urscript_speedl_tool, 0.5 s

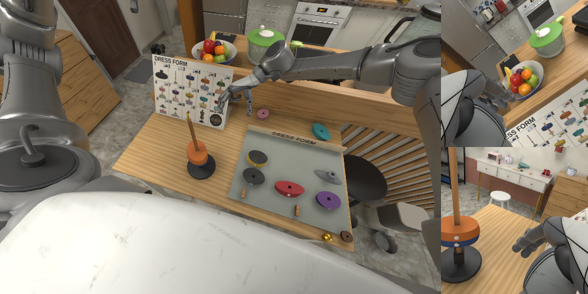R 59 442 433, -11 92 -37, -98 -5 18, 97, tips 9 -6 133, 25 107 135, 7 108 135, -11 44 71. L -184 131 531, 0 100 0, -31 0 -95, 104, tips 9 10 133, 25 -112 135, 7 -113 135, -11 -113 131. Base. Camera 655, 0 86 51, 100 0 0

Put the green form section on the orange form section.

speedl(in_tool([0.000, 0.000, 0.000, 0.00, 0.00, 0.00]), a=5) # right
rq_move(0) # right
set_thumb([-0.002, -0.018, -0.006]) # right
set_index([0.002, 0.025, -0.007]) # right
set_middle([0.000, 0.019, -0.001]) # right
set_ring([0.000, 0.000, 0.000]) # right
speedl(in_tool([0.000, 0.000, 0.000, 0.00, 0.00, 0.00]), a=5) # left
rq_move(0) # left
set_thumb([0.000, 0.000, 0.000]) # left
set_index([0.000, 0.000, 0.000]) # left
set_middle([0.000, 0.000, 0.000]) # left
set_ring([0.000, 0.000, 0.000]) # left
set_base([0.000, 0.000, 0.000])
